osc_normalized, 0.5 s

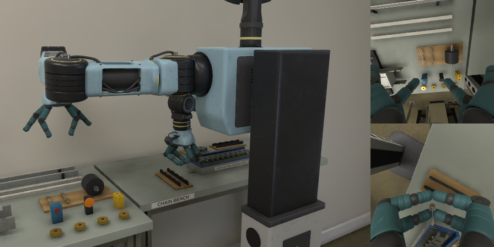R 259 101 75, 2 -4 -100, 89 45 0, 0, tips 19 -6 108, 19 7 108, -19 9 109, -19 -9 109. L 372 475 221, 0 0 -100, -11 -99 0, 112, tips 19 92 115, 19 -92 115, -19 -32 131, -19 31 132. Base. Camera -739 708 483, 83 -51 -22, -52 -85 1

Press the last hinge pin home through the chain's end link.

[0.049, -0.285, -0.002, 0.014, -0.005, 0.561, 1.00, 0.000, 0.000, 0.000, 0.000, 0.000, 0.000, 0.000, 0.000, 0.000, 0.000, 0.000, 0.000, 0.000, 0.000, 0.000, 0.000, 0.000, 0.000, -1.00, 0.000, 0.000, 0.000, 0.000, 0.000, 0.000, 0.000, 0.000, 0.000, 0.000, 0.000, 0.000, 0.000, 0.000, 0.000]
